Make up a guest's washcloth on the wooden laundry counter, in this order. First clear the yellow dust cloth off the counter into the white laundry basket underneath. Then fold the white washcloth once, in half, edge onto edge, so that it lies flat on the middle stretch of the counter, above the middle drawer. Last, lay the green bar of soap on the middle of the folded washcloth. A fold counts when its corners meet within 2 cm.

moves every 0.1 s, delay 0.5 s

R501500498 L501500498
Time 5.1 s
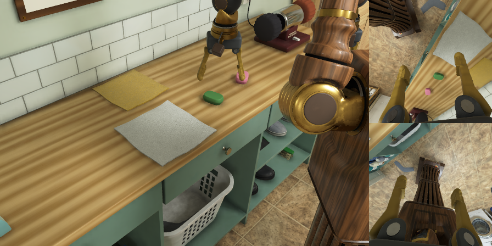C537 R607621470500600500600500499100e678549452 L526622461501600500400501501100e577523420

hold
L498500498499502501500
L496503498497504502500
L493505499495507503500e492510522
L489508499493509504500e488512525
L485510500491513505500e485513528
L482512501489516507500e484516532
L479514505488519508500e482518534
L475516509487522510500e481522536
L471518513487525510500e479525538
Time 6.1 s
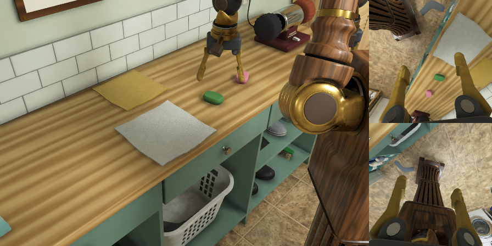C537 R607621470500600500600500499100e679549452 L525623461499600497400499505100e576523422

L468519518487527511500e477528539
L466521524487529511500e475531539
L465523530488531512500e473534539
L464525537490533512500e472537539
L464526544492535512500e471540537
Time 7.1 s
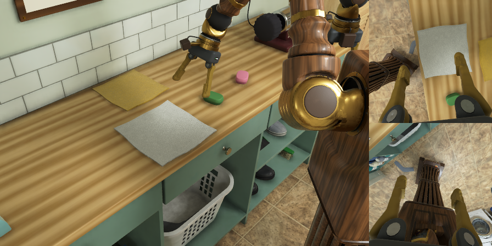C537 R607621470500600500600500499100e679549452 L503638475462589476429488569100e559535441

L475527556501533511500e468553520
L477525553502532510500e468553516
L477522548503530510500e469553513
L477519543503528510500e469552509
L476517536503525511500e470552505
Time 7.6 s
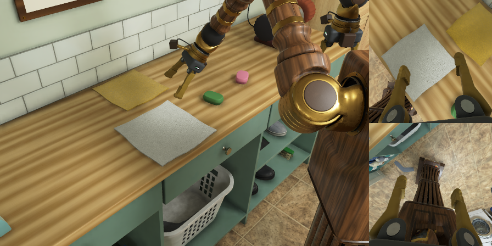C537 R607621470500600500600500499100e679549452 L489651499440580495476488596100e546550452

L475513530503523511500e472549502
L474511523503521511500e474548500
L474508517502519511500e478545499
L475507512501516511500e483543498
L476505507501514511500e486541499
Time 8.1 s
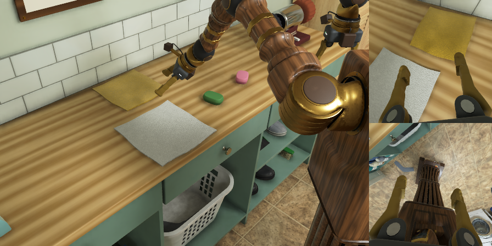C537 R607621470500600500600500499100e679549452 L479663522434571525523487596100e534566456

L478503503500512510500e489537499
L479502499500510509500
L482501497500508507500
L485501496500506506500
L490499495499505505500e502524504
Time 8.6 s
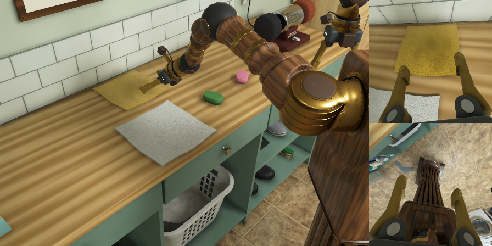C537 R607621470500600500600500499100e679549452 L468668535435560547552491585100e521580454

L493498494
hold
hold
L500499494500500501500
hold
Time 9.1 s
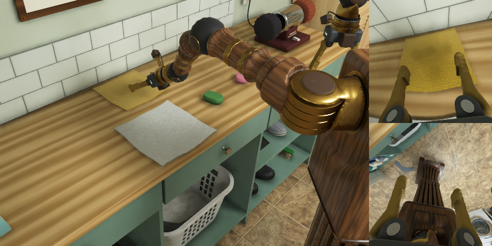C537 R607621470500600500600500499100e679549452 L460670537436552556565498576100e515588452

hold
L494512496500500500475
L490525497
L492532497
L498527495
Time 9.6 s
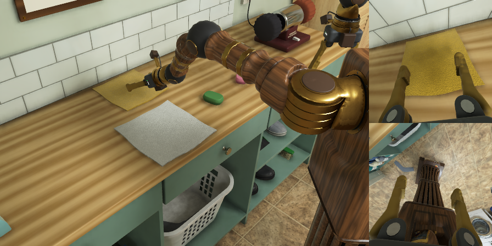C537 R607621470500600500600500499100e679549452 L458670538436551558567500574100e514589450

L502515492
hold
L503502489
hold
L503502489
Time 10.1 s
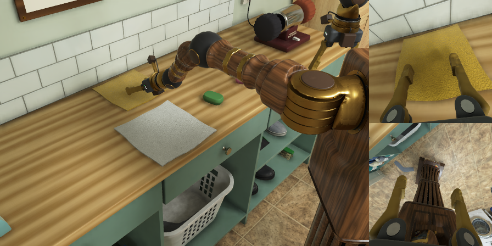C537 R607621470500600500600500499100e679549452 L455678539436551558567501574075e516598452

L503502489500500500490
L503502489500500500490
L502502489499500500490
L502502488499499499490
L502502488499499499490
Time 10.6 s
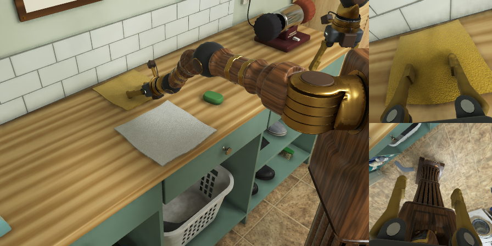C537 R607621470500600500600500499100e679549452 L455681540436550558567500574075e517604453

L502502488499500500490
L502503488499500500490
L502503488499500500490
L502502488499499499490
L502502488499499499490
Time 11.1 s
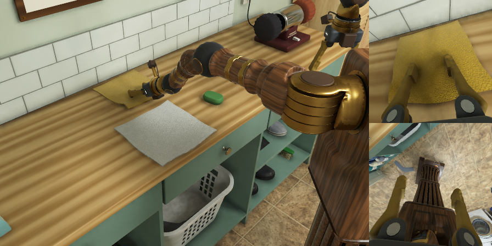C537 R607621470500600500600500499100e679549452 L455681540436549559567500574056e517604453

L502502488499500499490
L503502488499500500490
L502502488499500500490
L502502489499499500491
L502502489499500500492
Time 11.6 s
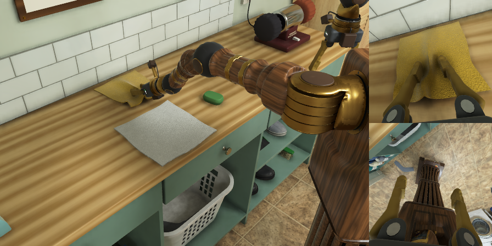C537 R607621470500600500600500499100e679549452 L455681540436549559567500574034e518604453

L503501489499500500495
L503501488
hold
L503498488
L503479487
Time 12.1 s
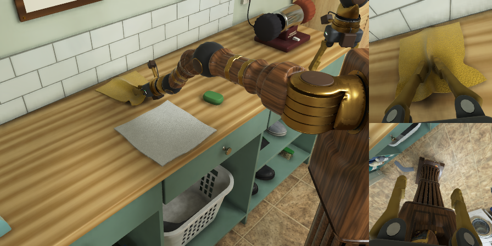C537 R607621470500600500600500499100e679549452 L455681540436549558567500574010e518604453

L505457486500500499490
L506437486e492448497
L507430485e496446494
L506430485e502450494
L505431486e507453494
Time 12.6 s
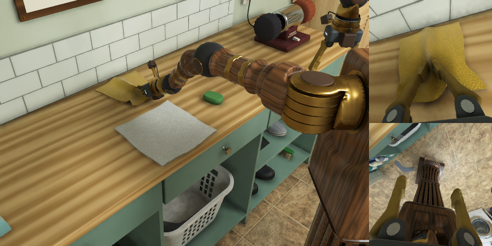C537 R607621470500600500600500499100e679549452 L455681540436549559567500574004e518604453

L507434485
L511439482
L518450476498495498500
L526463470497491494500
L535477462496487490500e525469500
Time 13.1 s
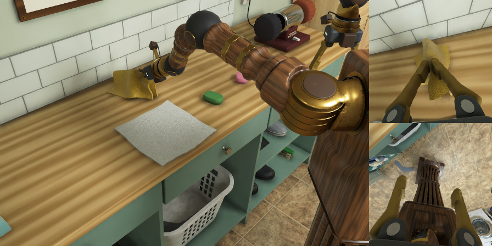C537 R607621470500600500600500499100e679549452 L458659537437550560568499573004e512579447

L543488455496485488500
L547496450495483487500
L549500448495482487500
L551501449495482486500e519484500
L552501449495483486500e515487498
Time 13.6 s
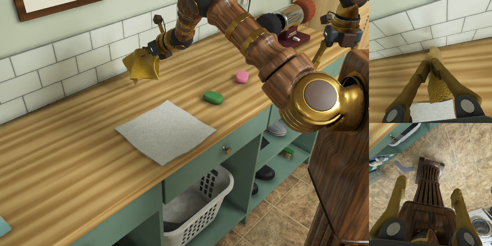C537 R607621470500600500600500499100e679549452 L465635531436552557566498576004e514557439

L552501448495483486500e512489498
L551501448494483486500e511491498
L552501448494483486500e509493499
L552501449494483486500e508495499
L553501449495483486500e506496500
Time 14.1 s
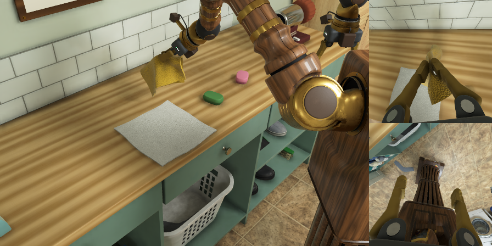C537 R607621470500600500600500499100e679549452 L485633512436567539546492589004e521542432

L552500449495483486500
L553500449495483485500
L551501450495483485500
L545506452495483486500
L536513455495484490500e501507514
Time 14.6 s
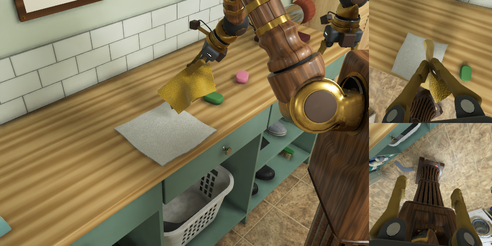C537 R607621470500600500600500499100e679549452 L507633491445581520521491597004e525534424

L520524460495487503500
L505535465494492518500
L491545470493495529500
L482552473493497534500e581550592
L476555475493497535500e575574590
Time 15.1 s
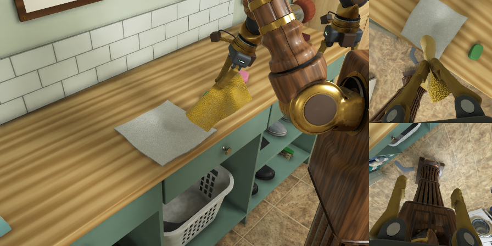C537 R607621470500600500600500499100e679549452 L529634471460592503496495600004e526529417

L474557475494498534500e566594580
L475556475494498534500e556608566
L477553476495498532500e543612548
L484537482496499523500e526584527
L491519489e510546511
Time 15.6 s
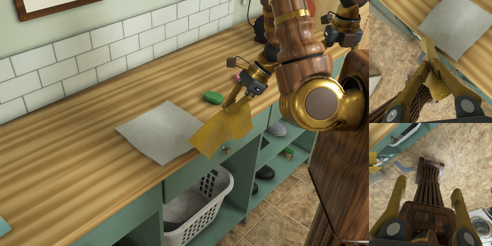C537 R607621470500600500600500499100e679549452 L531649457439579488482501598004e548534438

Le499515503
hold
hold
hold
hold
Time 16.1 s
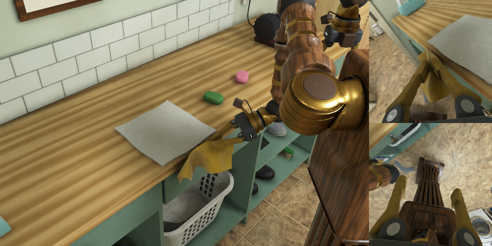C537 R607621470500600500600500499100e679549452 L521672448411540480479500598004e572575464

L500499497
hold
hold
hold
hold
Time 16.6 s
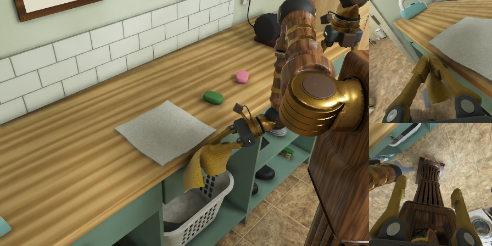C537 R607621470500600500600500499100e679549452 L520674447409537480479500598004e573578464

hold
hold
hold
hold
hold
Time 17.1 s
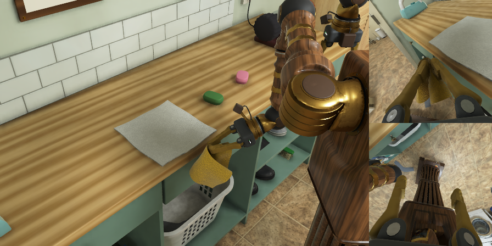C537 R607621470500600500600500499100e679549452 L520674446409538480479500598004e573578464

hold
hold
hold
R500500498 L499501498
R500503498e498513506 L500504498e496508501
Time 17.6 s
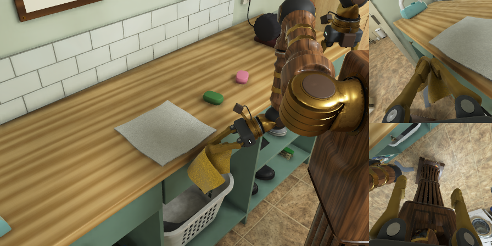C537 R607621470500600500600500499100e679549452 L520674446410538480479500598004e573578464

R500508498e498518506 L500508498e496512501
R500513498e498523506 L500513498e497517501
R499518498e498528506 L499518498e497522501
R500522498e498533507 L500523498e496526501
R500527498e498536507 L500527498e496531502
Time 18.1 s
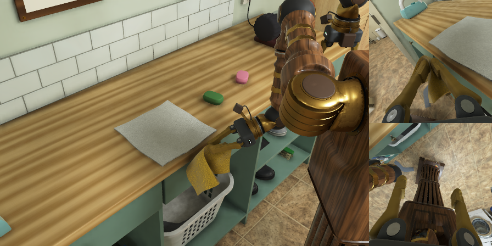C537 R607621470500600500600500499100e679549452 L520674446410538480479500598004e573578464

R500530498e498538508 L500531499e497535502
R499530498e497537507 L500530499e498535502
R499528498e498536507 L500528498e497532502
R499524498e498534506 L499524498e497528501
R500523498e498534506 L500523498e496527501
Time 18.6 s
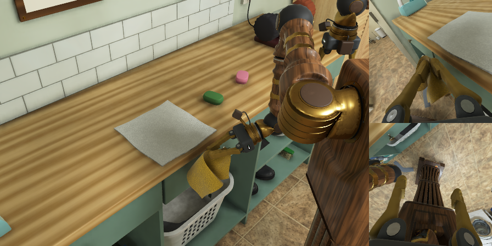C537 R607627470500600500600500499100e679555452 L520680446410538480478500598004e572584465

R500524499e498534506 L500524499e497528501
R500523499e498534506 L500524499e497528501
R499523498e498534506 L499524498e497528501
R499522498e498534505 L500523498e497527501
R500524498e498535505 L500524498e497529501
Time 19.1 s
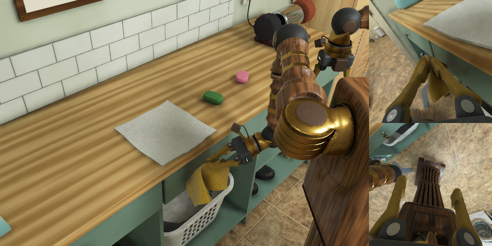C537 R607640470500600500600500499100e678567452 L520693446409537480478500598004e573597465

R500526498e498536506 L500526499e496530501
R500526498e498536506 L499526498e496530501
R500525498e498535506 L500525498e496529501
R499524498e498534505 L500524498e497528501
R500525498e498534506 L500525499e497529501
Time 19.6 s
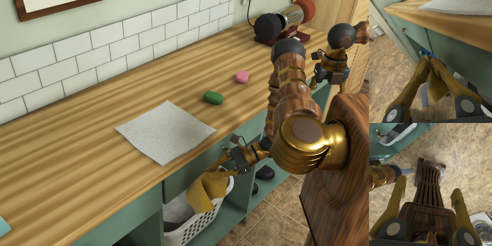C537 R607650470500600500600500499100e678578452 L520703446409538480479500598004e573607465

R500523499e498533505 L500524499e497528501
R500524499e498534506 L500525499e497529501
R500523499e498534505 L500524499e496527501
R500525498e498535506 L500525499e497529501
R500525498e498535506 L500525498e497529501
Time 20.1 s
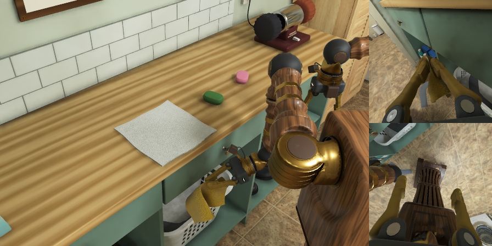C537 R607662470500600500600500499100e679589452 L520714446409537480479500598004e573618465

R500525498e498535506 L501525499e497530501
R500525498e498534505 L500525500e497530501
R499526499e498535505 L500526499e497529501
R499525499e498535505 L500525498500500500500e497529501
R500526499e498535506 L500526499e497530501
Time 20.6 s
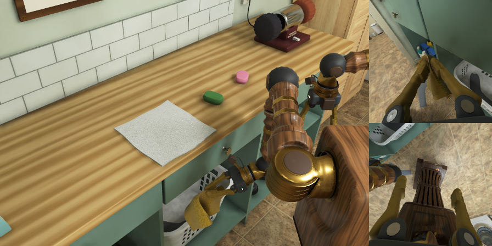C537 R607673470500600500600500499100e678600452 L520725446409538480479500598004e572629465

R500524498e499534505 L500525500e497528501
R500525498e499534505 L500525499e497529501
R500524498e499534505 L500524499e497528501
R500521499e499533505 L500521498e497526500
R500517499e499530504 L500517498e497522500
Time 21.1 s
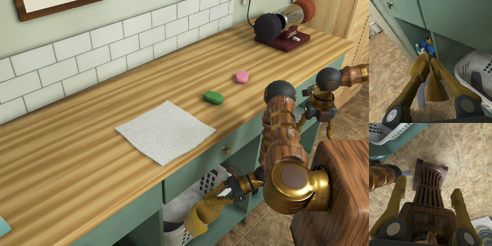C537 R607684470500600500600500499100e678611452 L520736446409537480479500598004e573640465

R500512498e499524504 L501512498e497517500
R500507498e499517504 L500507500
L498504495
hold
hold
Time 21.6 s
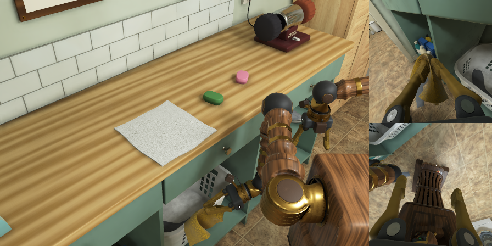C537 R607695470500600500600500499100e678622452 L520747446409537480478500598004e572651465

hold
hold
hold
hold
hold
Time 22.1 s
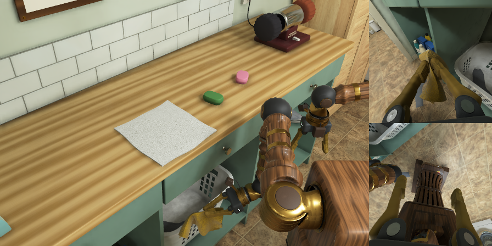C537 R607698470500600500600500499100e679626452 L520750446409537480479500598004e572655464

L485516507501511501500
L471532515501519502500
L460545520501525501500e503559506
L458547523501527501500e497563503
L459543527501528502500e492560500
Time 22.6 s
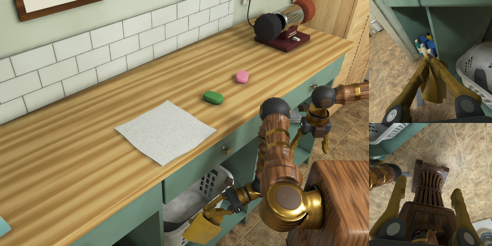C537 R607698470500600500600500499100e678626452 L520751446410538479477501597004e571654465

L462536532502528504500
L467522542506528509500
L472509552510528513500
L477498561513529516500
L479492565514528518500
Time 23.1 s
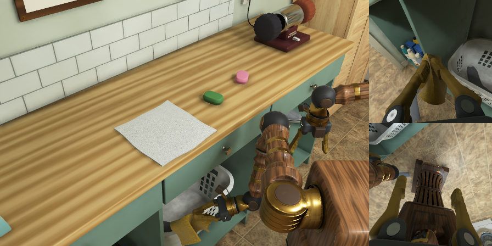C537 R607698470500600500600500499100e678626452 L508763452407536501501500600004e573671466

L479490566515528518500e483545485
L480489566515528519500e473546482
L480489566515528519500
L482489564514528519500
L485493555512526517500
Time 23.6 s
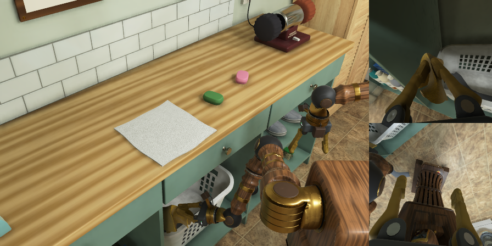C537 R607698470500600500600500499100e679626452 L494773471411520541540495591004e572693463

L488496545510523515500
L491503535504518509500
L494515524495510500500
L497526516486504493500
L499536509481499489500
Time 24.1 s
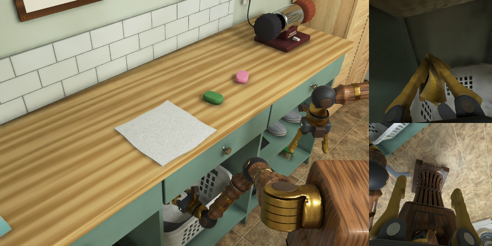C537 R607698470500600500600500499100e679626452 L485769500433486573574494567004e561712456

L499540505479498488500
L500541504479497488500
L500541503479497488500
L501541503479497488500
L501535501482498489500
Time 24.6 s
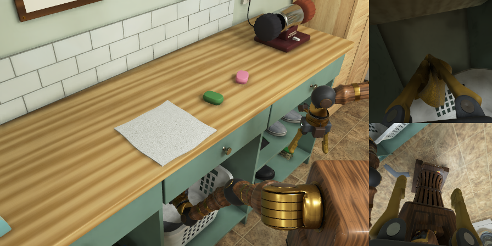C537 R607698470500600500600500499100e678626452 L481774516453479586588499548004e547724445

L500520500489499493500
L501507498
L500499497498500499500
hold
hold
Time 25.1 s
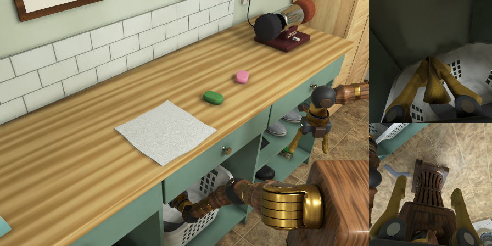C537 R607698470500600500600500499100e678626452 L481792519450514585586500551004e547724446

hold
hold
hold
L500497497
hold
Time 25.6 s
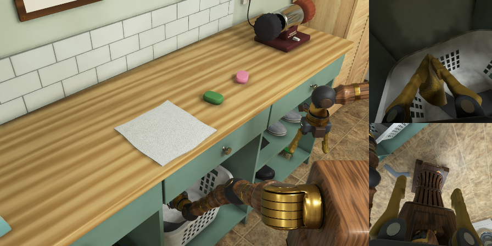C537 R607698470500600500600500499100e678626452 L481798519450526583586500552004e547723446

hold
hold
hold
hold
hold
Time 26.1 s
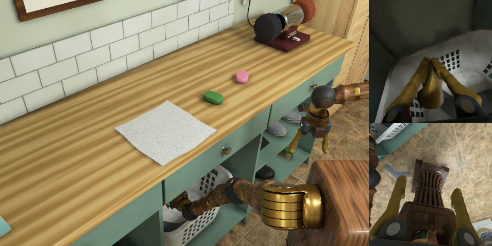C537 R607698470500600500600500499100e678626452 L481798519450526583586500552004e547723446

hold
hold
hold
hold
hold
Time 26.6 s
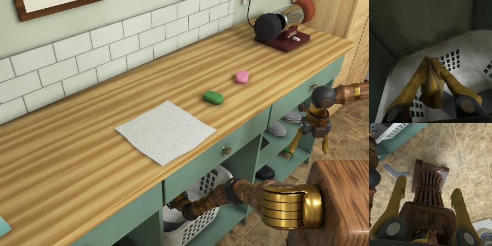C537 R607698470500600500600500499100e678626452 L481798519450526583586500551004e547723446

hold
hold
hold
hold
hold
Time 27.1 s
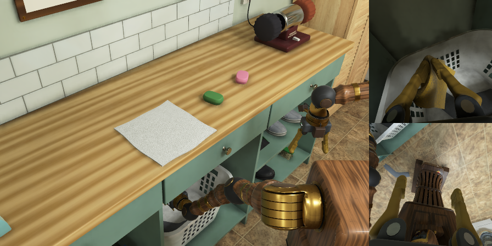C537 R607698470500600500600500499100e678626452 L481798519450526583586500552004e547723446

hold
hold
hold
hold
hold
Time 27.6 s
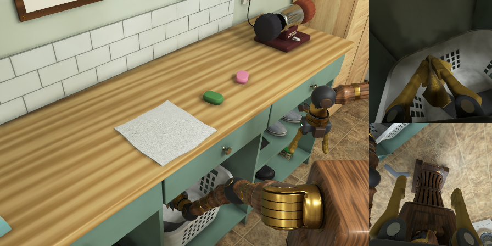C537 R607698470500600500600500499100e678626452 L481798519450526583586500552003e547723446

hold
hold
hold
hold
hold
